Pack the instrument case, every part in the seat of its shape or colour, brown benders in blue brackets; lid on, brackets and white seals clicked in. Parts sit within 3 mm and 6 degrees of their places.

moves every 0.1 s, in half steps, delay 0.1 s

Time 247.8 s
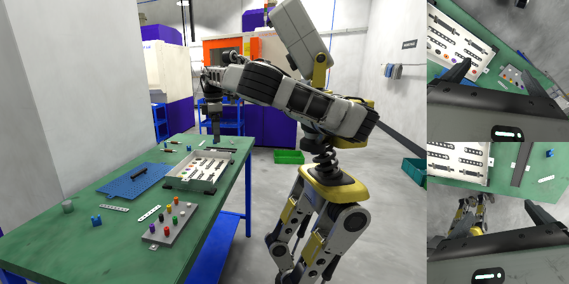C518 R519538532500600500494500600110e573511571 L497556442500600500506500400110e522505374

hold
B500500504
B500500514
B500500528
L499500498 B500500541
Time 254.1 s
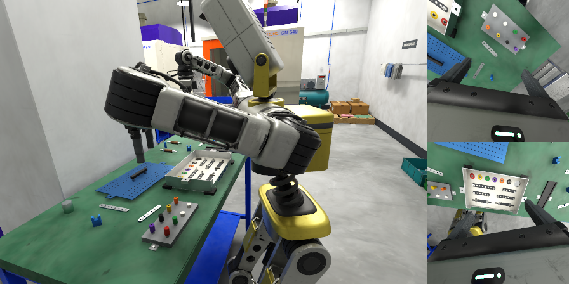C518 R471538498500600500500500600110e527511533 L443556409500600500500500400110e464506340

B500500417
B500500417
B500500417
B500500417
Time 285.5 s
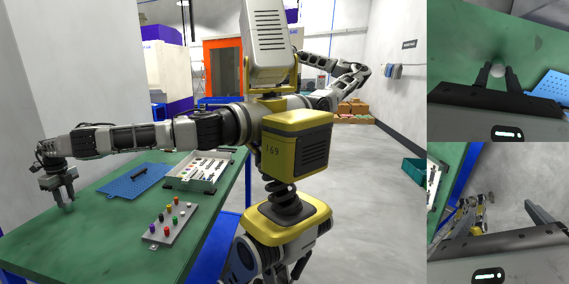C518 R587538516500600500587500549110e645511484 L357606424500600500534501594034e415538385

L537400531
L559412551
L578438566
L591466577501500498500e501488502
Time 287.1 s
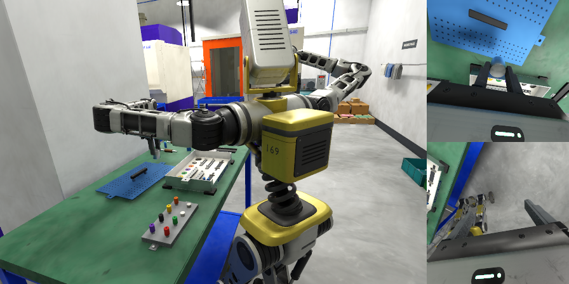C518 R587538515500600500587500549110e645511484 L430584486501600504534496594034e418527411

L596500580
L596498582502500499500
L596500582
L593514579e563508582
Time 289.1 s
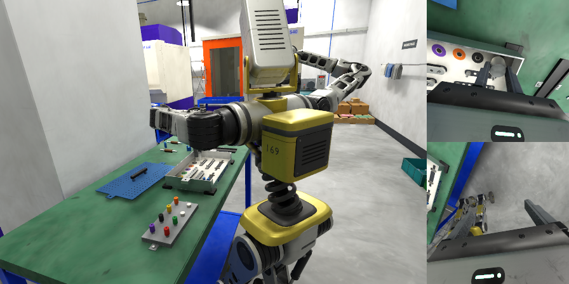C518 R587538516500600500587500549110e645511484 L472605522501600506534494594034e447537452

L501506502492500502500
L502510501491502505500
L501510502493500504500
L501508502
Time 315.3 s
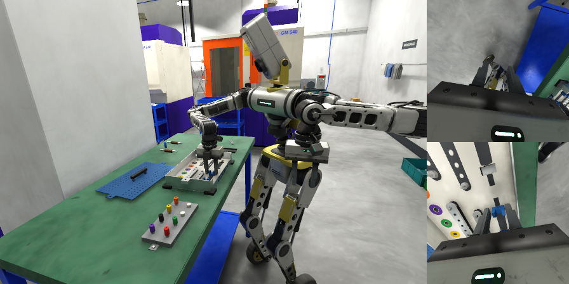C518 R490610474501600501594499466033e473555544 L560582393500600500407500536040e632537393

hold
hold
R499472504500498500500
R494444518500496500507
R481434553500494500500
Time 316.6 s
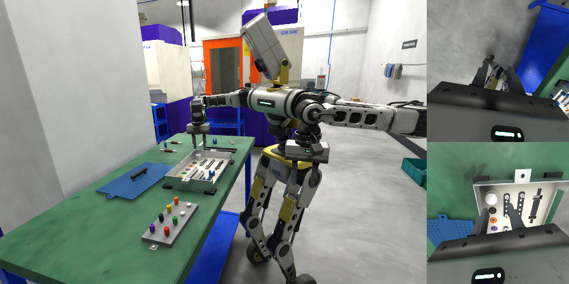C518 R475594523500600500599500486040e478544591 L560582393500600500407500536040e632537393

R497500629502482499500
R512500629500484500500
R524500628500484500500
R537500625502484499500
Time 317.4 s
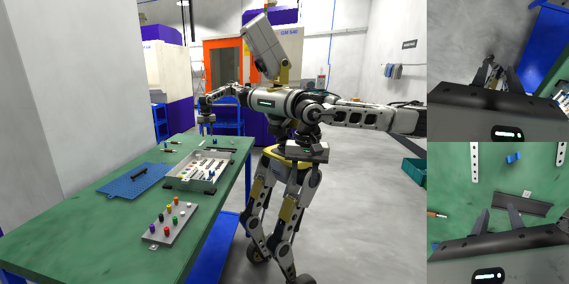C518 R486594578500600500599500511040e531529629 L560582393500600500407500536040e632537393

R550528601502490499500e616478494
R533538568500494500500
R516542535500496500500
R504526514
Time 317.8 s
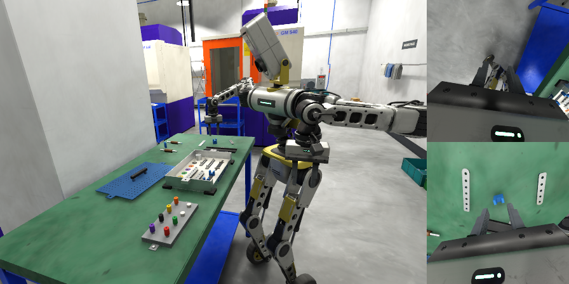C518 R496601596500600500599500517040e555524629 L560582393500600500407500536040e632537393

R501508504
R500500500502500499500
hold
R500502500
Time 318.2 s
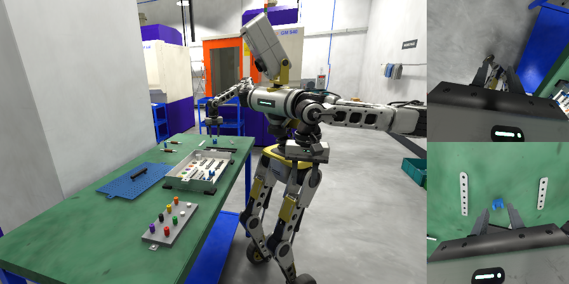C518 R496603597500600500598500518040e556524629 L560582393500600500407500536040e632537393

R500516500500498500500
R500530500
R500534500500498500500
R502528499
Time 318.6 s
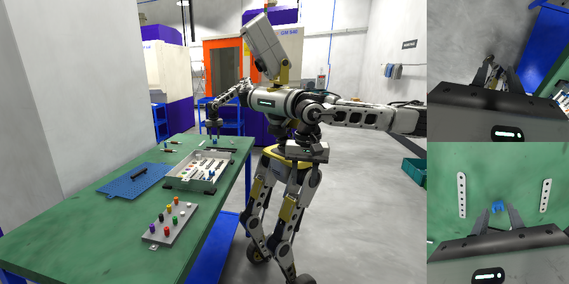C518 R496608597500600500598500519040e554524629 L560582393500600500407500536040e632537393

R502516499
hold
hold
R500500500500500500460
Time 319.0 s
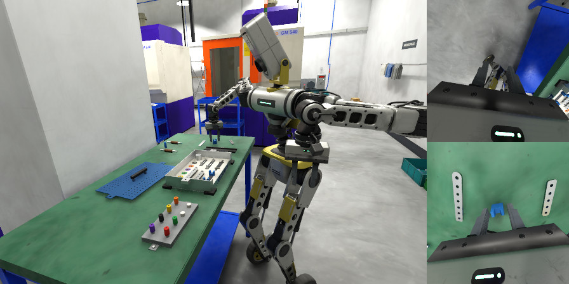C518 R496611597500600500598500519040e552524630 L560582393500600500407500536040e632537393

hold
hold
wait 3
R497474497500502500500e508504498
R493446489500504500500e512502497
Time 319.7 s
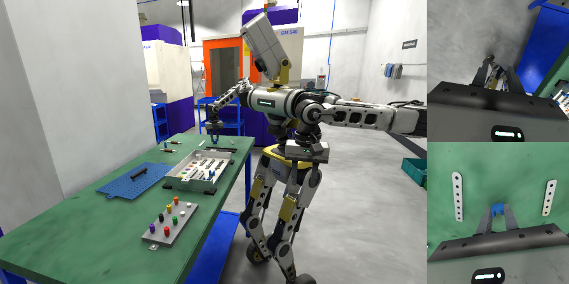C518 R496611597500600500598500519025e552524630 L560582393500600500407500536040e632537393

R482430465502506499500e486504502
R467428438504510499500e444512507
R453444415504514499500
R445466401501516498500
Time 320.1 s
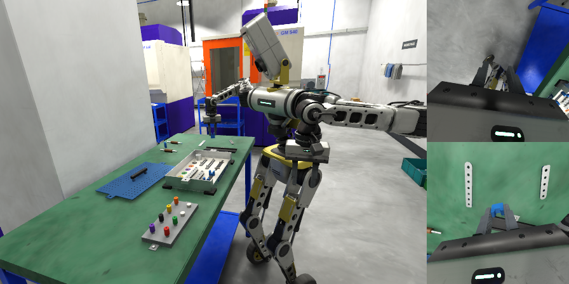C518 R492597590500600502599500514025e548526630 L560582393500600500407500536040e632537393

R442486391503518497500
R445496388504520499500
R457500385504520499500
R471500382504520499500
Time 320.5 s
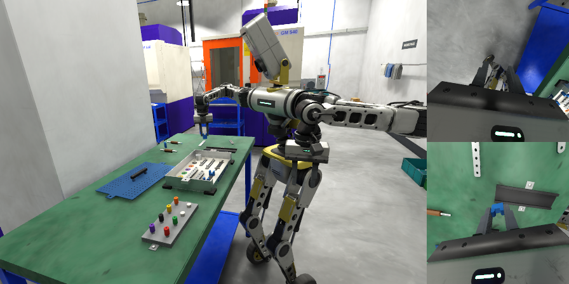C518 R480592567502600505600498501025e516533626 L560582393500600500407500536040e632537393

R491500380504520499500
R514502380502520499500e399526407
R540500386502518499500e416518409
R561500395503518497500
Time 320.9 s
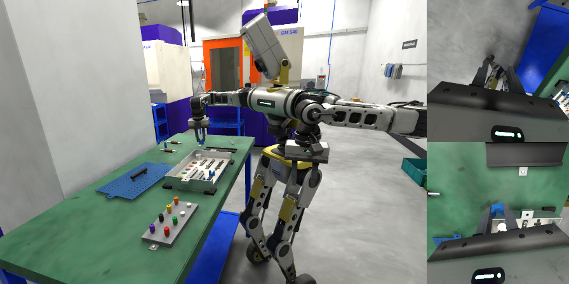C518 R477592541504600507599497485025e489541607 L560582393500600500407500536040e632537393

R578506403501518498500
R584512411501518498500
R578528421501516498500
R566546431501512496500
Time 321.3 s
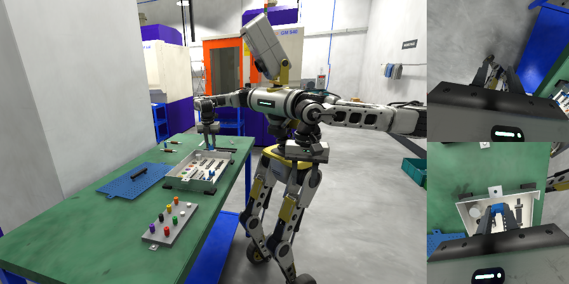C518 R493594519507599509596496472025e475546584 L560582393500600500407500536040e632537393

R542552456499508498500
R518546483500504500500
R505528497
hold
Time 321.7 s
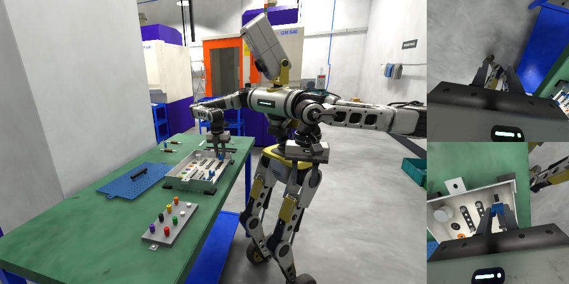C518 R503604509508599510594495466025e473553571 L560582393500600500407500536040e632537393

R500500500
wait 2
R500502500
R500506500499500498500
R500508500
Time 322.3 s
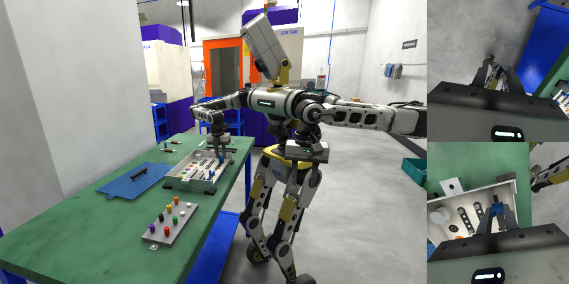C518 R503605509508599509594495466025e473554571 L560582393500600500407500536040e632537393

R498506501
R496504499
R495502497
R498504499495500505500
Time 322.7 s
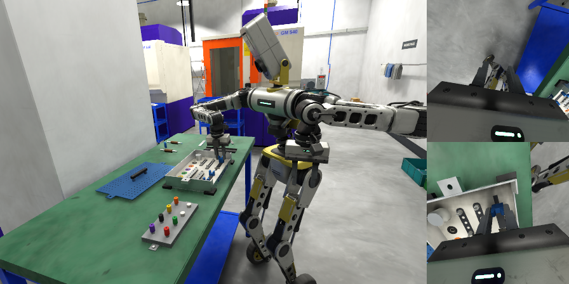C518 R503606509509599509594494466025e473555571 L560582393500600500407500536040e632537393

R500508500490500511500
R501512502489500511500
R502512501490500511500
R500516500493500506500
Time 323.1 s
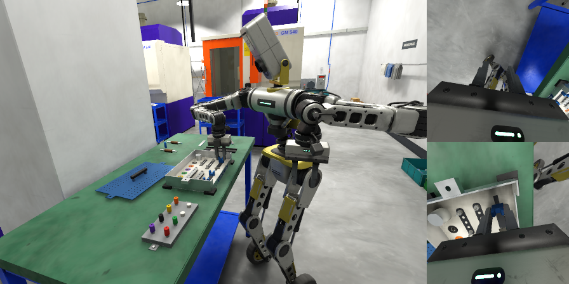C518 R503608509504600504594498466025e474555573 L560582393500600500407500536040e632537393

R500518500
hold
hold
hold
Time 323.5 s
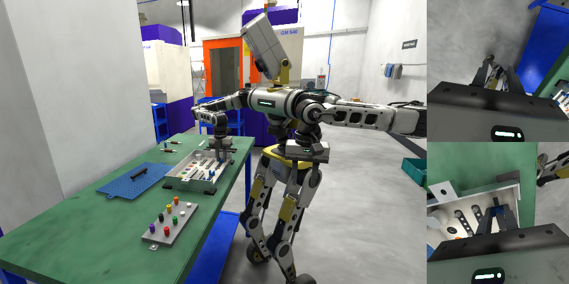C518 R503610509501600501594500467025e474556575 L560582393500600500407500536040e632537393

R500504500
R500500500
R500498500
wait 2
R499498498500500500514
R499500498500500500508
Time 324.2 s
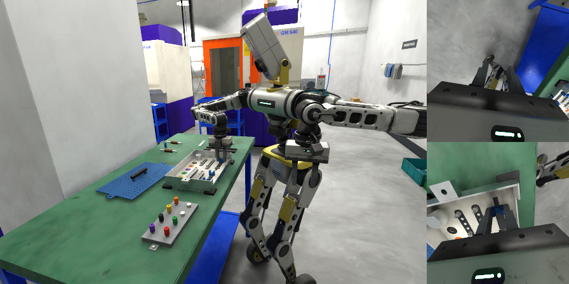C518 R503609509501600501594499466025e474556575 L560582393500600500407500536040e632537393

hold
hold
hold
hold
R500500500500500500467
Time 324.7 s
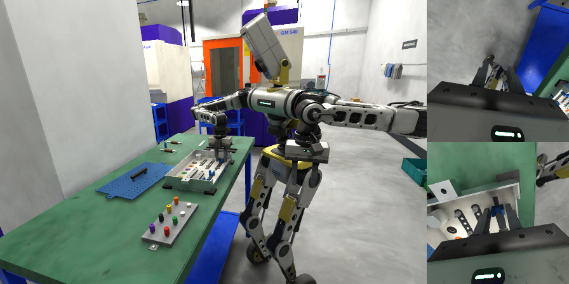C518 R503609509501600501594499466033e474556574 L560582393500600500407500536040e632537393

hold
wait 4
R500494500
R500490500
R500492500
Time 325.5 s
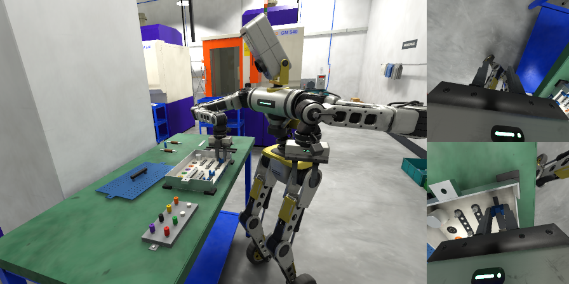C518 R503609509501600501594499466025e474556574 L560582393500600500407500536040e632537393

R501498502
R501504502
R500510500
R500514500
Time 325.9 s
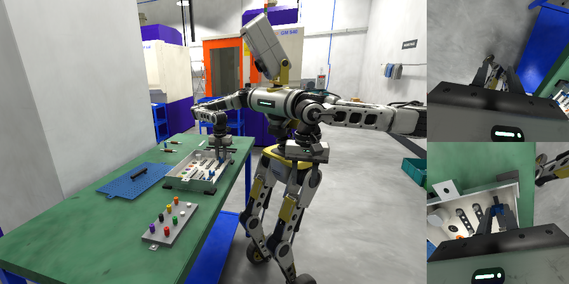C518 R503608509501600501594499466025e474555575 L560582393500600500407500536040e632537393

R500516500
R500512500
hold
hold
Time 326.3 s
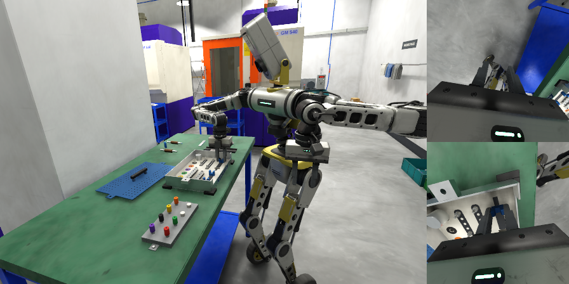C518 R503610509501600501594499466025e474556575 L560582393500600500407500536040e632537393

R500504500
R500500500
R500498500
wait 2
R500498500500500500514
R500498500500500500508
hold
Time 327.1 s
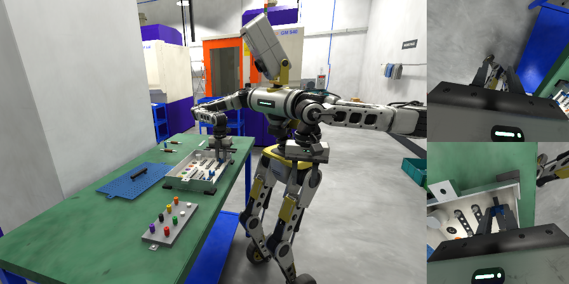C518 R503609509501600501594499466036e474556575 L560582393500600500407500536040e632537393

hold
hold
hold
R495474505501502502500
R487448512501506502507
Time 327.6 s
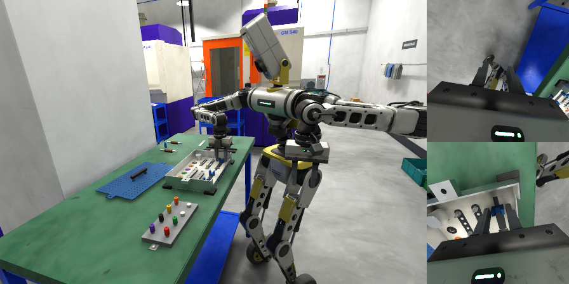C518 R503609509501600501594499466033e474556575 L560582393500600500407500536040e632537393

R464440535500510500500
R437444558500514500500e521450586
R421460575500518500500e537454602
R414478581500520500500
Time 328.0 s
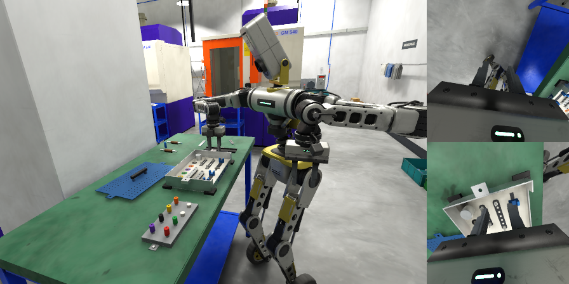C518 R493596518500600501591500458040e476548585 L560582393500600500407500536040e632537393

R410492582500522500500
R408498582500524500500
R411500584500526500500
R411500584500526500500
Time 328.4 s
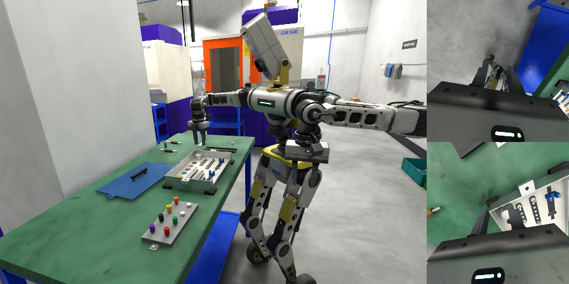C518 R473594537501600500582499443040e488542605 L560582393500600500407500536040e632537393

R409500584502528501500
R409500584502528501500
R411502584501526502500
R411502584501526502500
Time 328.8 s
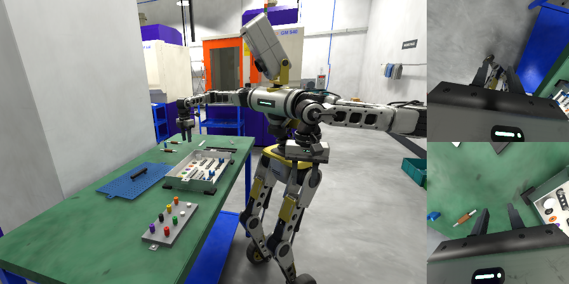C518 R453594555501600500568499427040e495540613 L560582393500600500407500536040e632537393

R410500582501526502500
R408500582501524502500
R408502582501522502500
R410506580502520501500e468500471
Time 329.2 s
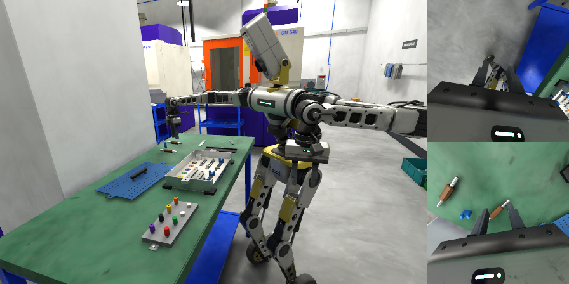C518 R433594574501600500553499415040e495540613 L560582393500600500407500536040e632537393

R412518575502518501500e461502461
R421528569501516502500e459512455
R448540545501510502500
R474542519502506501500
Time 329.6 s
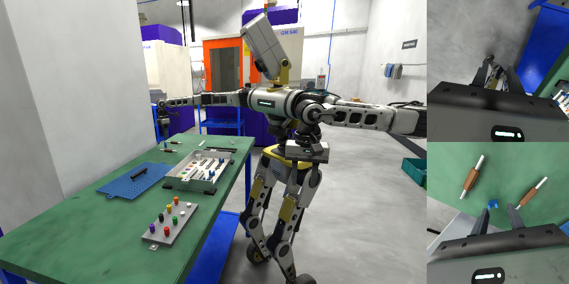C518 R416599591501600499541499409040e487541605 L560582393500600500407500536040e632537393

R491526505
R498510499
hold
R499500498
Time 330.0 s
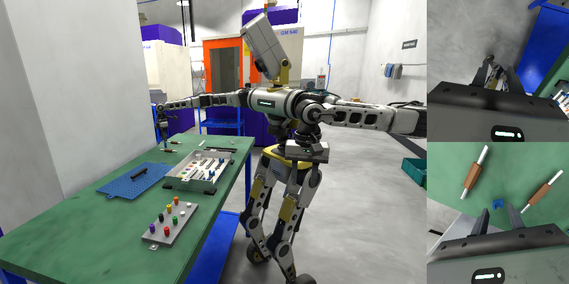C518 R414604592500600500540500408040e485543602 L560582393500600500407500536040e632537393

hold
hold
hold
R499500498
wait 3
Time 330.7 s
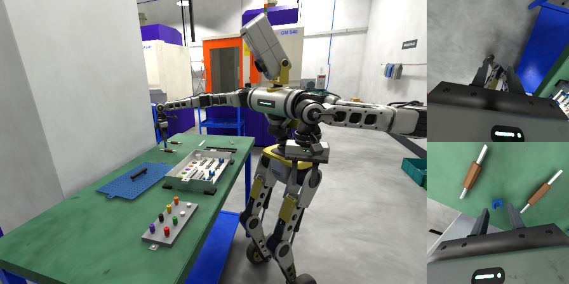C518 R414603592500600501540500408040e485543602 L560582393500600500407500536040e632537393

R500516500
R500532500
R500534500
R501528502
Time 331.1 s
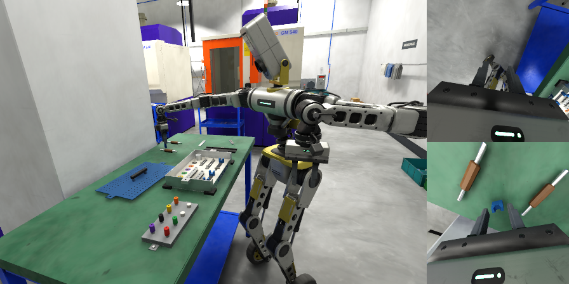C518 R414608592500600501540500408040e485544601 L560582393500600500407500536040e632537393

R501516502
hold
hold
R500500500500500500460
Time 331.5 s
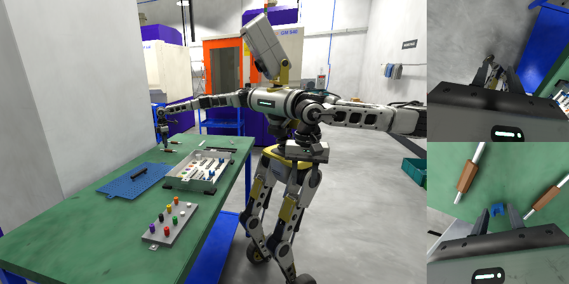C518 R414611592500600500540500408040e485546601 L560582393500600500407500536040e632537393

hold
hold
hold
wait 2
R501474498500498500500
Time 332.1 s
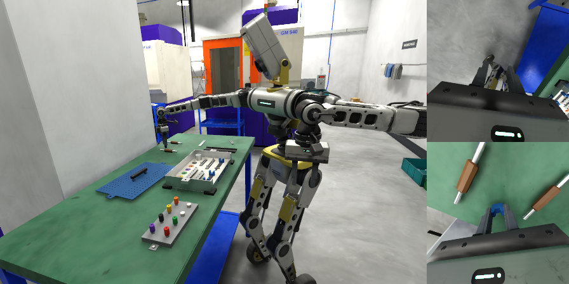C518 R414611592500600500540500408025e485546601 L560582393500600500407500536040e632537393

R506446492500494500500
R525428471499492498500
R545426444499488498500
R560444424499484498500
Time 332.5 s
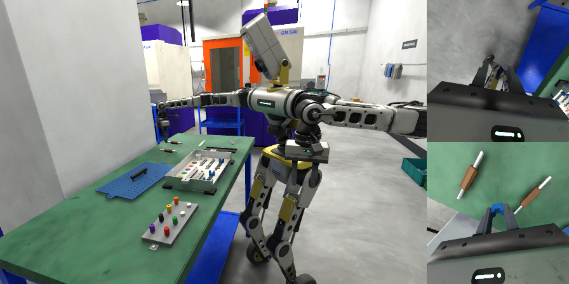C518 R418599587500600500544500410025e486542604 L560582393500600500407500536040e632537393

R574466412499482496500
R579484407500480494500
R580496404500480494500
R579502402498478494500
